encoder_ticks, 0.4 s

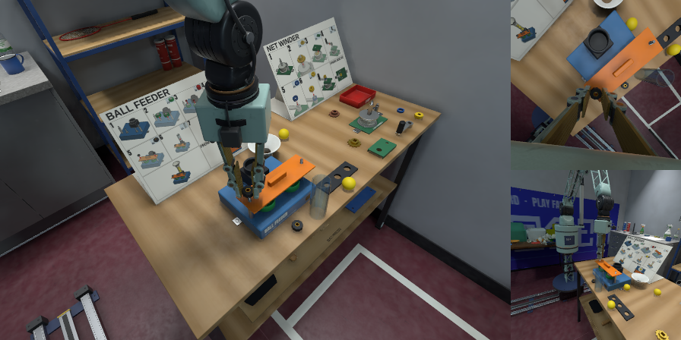R joints -5 45 110 0 25 -34, 761 70 166, 0 0 -100, 64 -77 0, 28. Torso joints 255. Base. Camera 525 -275 626, 44 57 -70, 74 -67 -8
1986,2561,3295,2047,2334,1663,28,255,0,0,2048

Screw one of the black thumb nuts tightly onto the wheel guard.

1986,2567,3295,2047,2328,1662,20,255,0,0,2048
